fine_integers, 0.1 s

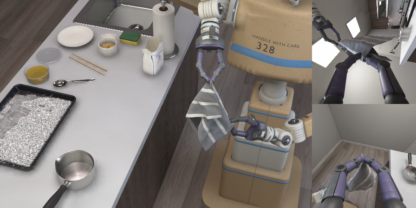R 489 -203 1321, 85 23 -47, 26 -97 0, 0, tips 0 -11 148, 0 4 148. L 437 -121 1077, 39 -77 50, 23 -44 -87, 0, tips 0 2 146, 0 -11 148. Camera 1513 -12 2239, -66 -24 -71, -32 95 -2
48944,-20264,132115,-25606,-3318,-15425,0,0,-1068,14830,0,415,14782,43717,-12109,107734,-3234,13626,-23485,0,0,175,14622,0,-1115,14780

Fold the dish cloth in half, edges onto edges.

49497,-22122,131647,-25943,-2640,-15464,0,0,1130,13729,0,-2239,13233,43653,-12932,107742,-3278,14066,-23355,0,0,-3028,12256,0,3569,11118
